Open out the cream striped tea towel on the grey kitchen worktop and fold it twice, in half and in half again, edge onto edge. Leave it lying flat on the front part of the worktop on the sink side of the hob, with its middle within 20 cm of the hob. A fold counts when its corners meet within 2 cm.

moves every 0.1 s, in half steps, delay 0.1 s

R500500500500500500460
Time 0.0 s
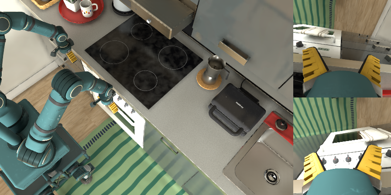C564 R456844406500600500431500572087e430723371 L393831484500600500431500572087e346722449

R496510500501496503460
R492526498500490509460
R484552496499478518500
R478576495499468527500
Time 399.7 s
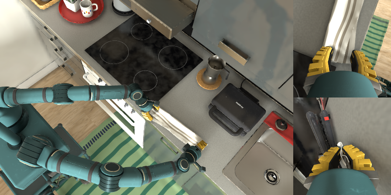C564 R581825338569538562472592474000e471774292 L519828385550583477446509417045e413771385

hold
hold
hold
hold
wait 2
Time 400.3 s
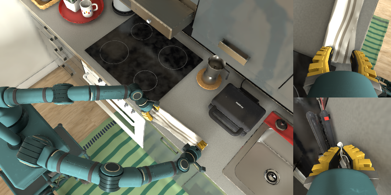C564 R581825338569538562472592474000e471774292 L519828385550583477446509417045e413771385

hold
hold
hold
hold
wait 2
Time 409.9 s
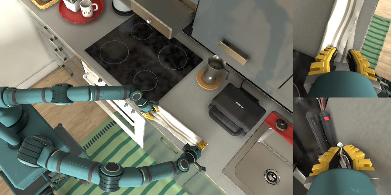C564 R581825338569538562472592474000e471774292 L519828385551583478446511417027e413769384

R504500497
R506502494
R506504492
R507504490
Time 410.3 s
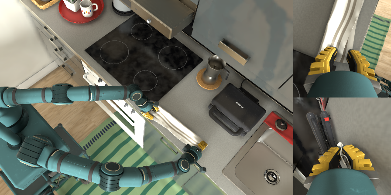C564 R582825338569538562472592474000e471775292 L519828385551583478446511417027e413769384

R508502493e502514501
R507502495
R506502494
hold
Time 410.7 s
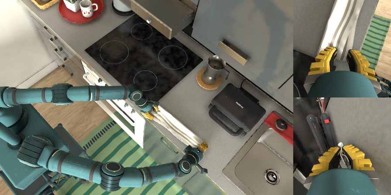C564 R583826336569538562472592474000e471777293 L519828385551584478446511417027e413769384

hold
hold
hold
hold
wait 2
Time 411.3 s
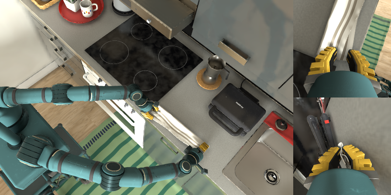C564 R583826336569538562472592474000e471777293 L519828385551583478446511417027e413769384

hold
hold
hold
hold
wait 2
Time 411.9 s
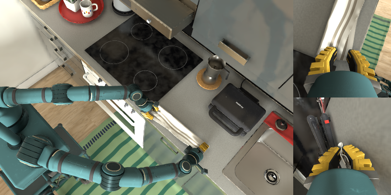C564 R583826336569538562472592474000e471777293 L519828385551583478446511417027e413769384

hold
hold
hold
hold
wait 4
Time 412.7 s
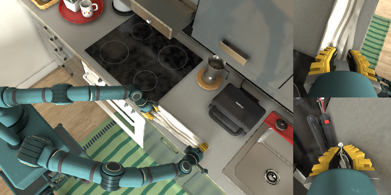C564 R583826336569538562472592474000e471777293 L519828385551583478446511417027e413769384

hold
hold
hold
hold
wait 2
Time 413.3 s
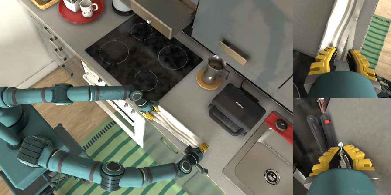C564 R583826336569538562472592474000e471777293 L519828385551583478446511417027e413769384

hold
hold
hold
hold
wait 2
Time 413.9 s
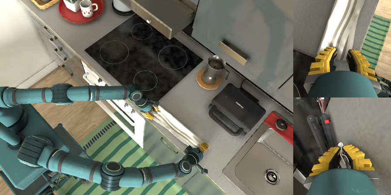C564 R583826336569538562472592474001e471777293 L519828385551583478446511417027e413769384

hold
hold
hold
hold
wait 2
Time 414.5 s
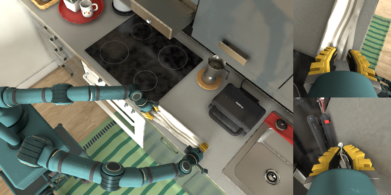C564 R583826336569538562472592474000e471777293 L519828385551583478446511417027e413769384

hold
hold
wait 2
R497498501 L500500500499500502500
R496498503 L500502500496500503500
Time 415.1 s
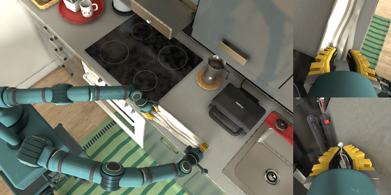C564 R583826336569538562472592474000e471777293 L519828385551583478446511417027e413769384

R496498503 L502502501496500503500
R497498505500500500512 L502502501495500502500
R495498504 L502502501494500503500
R495496504 L499502502
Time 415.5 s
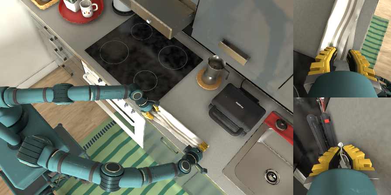C564 R582825337569538562472592474000e471777292 L519828385549584476446508417027e413771385

hold
L500500500499500502500
R499502502
hold
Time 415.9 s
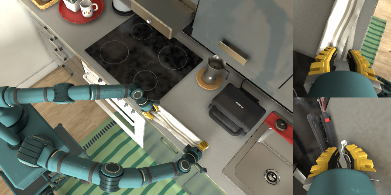C564 R582825337569538562472592474014e471776292 L519828386548584474446506416027e413773387

hold
hold
hold
L500502500500500500494
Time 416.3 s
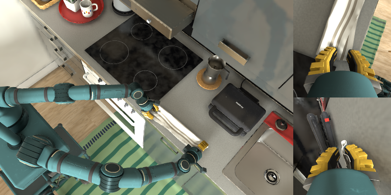C564 R582825337569538562472592474014e471776292 L519829386548584474446505416027e414773387

hold
hold
hold
hold
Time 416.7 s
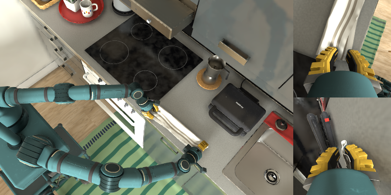C564 R582825337569538562472592474014e471776292 L519829386548584474446505416023e414773387

hold
L500500500500500500494
hold
hold
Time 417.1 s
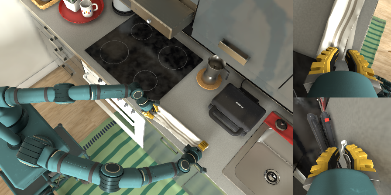C564 R582825337569538562472592474014e471776292 L519829386548584474446505416018e414773387

hold
hold
hold
R500500500500500500486 L500500500500500500509
hold
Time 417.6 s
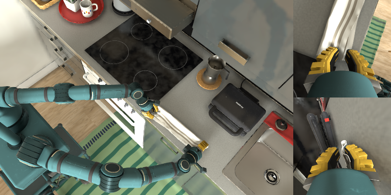C564 R582825337569538562472592474014e471776292 L519829386548584474446505416018e414773387

hold
hold
hold
hold
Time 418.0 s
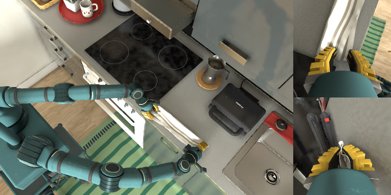C564 R582825337569538562472592474001e471776292 L519829386548584474446505416029e414773387

hold
hold
hold
hold
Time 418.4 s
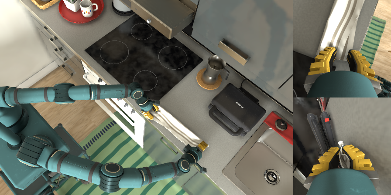C564 R582825337569538562472592474001e471776292 L519829386548584474446505416029e414773387

hold
L496490500
L493478501
L489464499
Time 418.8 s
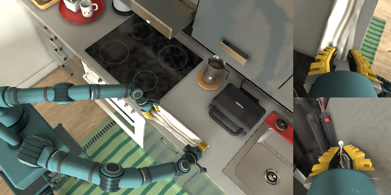C564 R582825337569538562472592474001e471776292 L519827386548584474446505416029e413772387

L487462500
L488466501
L493480501
hold
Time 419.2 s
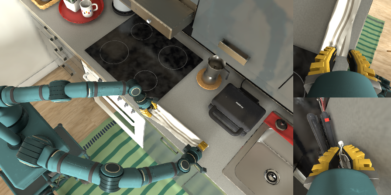C564 R582825337569538562472592474001e471776292 L516820386548584474446505416029e412763385

L500502500500500500500
hold
L500500500
L500500500
hold
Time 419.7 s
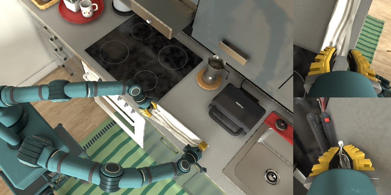C564 R582825337569538562472592474001e471776292 L516820386548584474445505416029e411762385

hold
R497496501498500499500 L496498500499498497490
R497492501496500498500 L489494499498496495500
R495486502496498495500 L480490496499494490500
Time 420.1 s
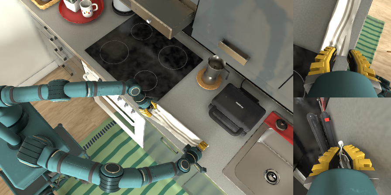C564 R582825337569538561472592473001e471776292 L516820386549583474446506416029e411761384

R492484502494498494500 L473488495496492486500
R489478503492498494500 L466486495496490482500
R486470504490498490500 L461484497495488479500
R482462508486496488500 L455484494495486479500
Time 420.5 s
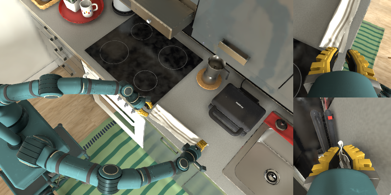C564 R580821338570538560477592469001e469772290 L510818385559577475452509413021e406748383

R479456509484494487500 L455488494495484479500
R482460508486494488500 L463504494496488482500e473464606
R486472506489496492500 L472506496496492486500
R490480506492498494500 L477498497498494492500
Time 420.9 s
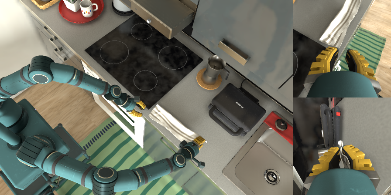C564 R576813339571538559486590459001e466765286 L501817383572567480462512408021e399735395

R489478508492496494500 L475500491
R486476504493496492500 L477494488499496493500e484556614
R483466507488496489500 L477484492497492485500e481572619
R474450515481494485500 L467476503493486476500e473572613
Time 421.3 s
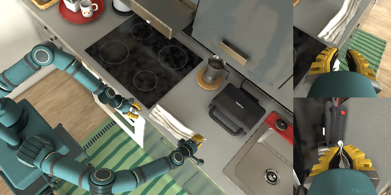C564 R573808340572537558492588453001e464761284 L497816381576563482467513407021e396742422

R460426524475490480500 L455478494490486472500e478564583
R454418518472488476500 L453488486492486473500
R452418522470488475500 L458496484493488476500
R451420528469488477500 L466504486493490480500
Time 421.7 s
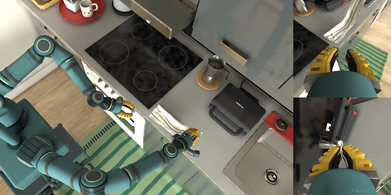C564 R565793344574537557508578438001e459751280 L488812380587547488479514403021e391755441

R445416530469488477500 L468506487492490482500
R443418531471488478500 L471508487493490483500
R440420531471488478500 L474510488495490484500
R440424536472490480500 L478510490496492486500
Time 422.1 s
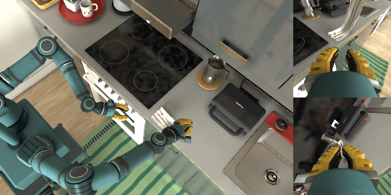C564 R554777350575536555526561425001e450735281 L482813378593535492487511401021e390764446

R438426535474490481500 L480510491496492486500
R434428537474490481500 L482510491496492486500
R434432535475492482500 L484512491496492486500
R433434536477492483500 L488512493498494487500
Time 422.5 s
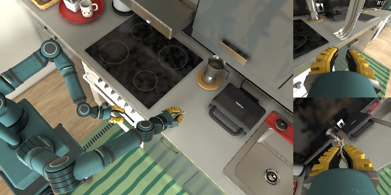C564 R541761358577536553538541417001e438720285 L478815376597526497494509401021e391772447

R435442536479492484500 L488510496499494490500
R439450533481494485500 L493508496498494492500
R447458531483494489500 L494508494499496493500
R460470524489496492500 L496506498500496496500
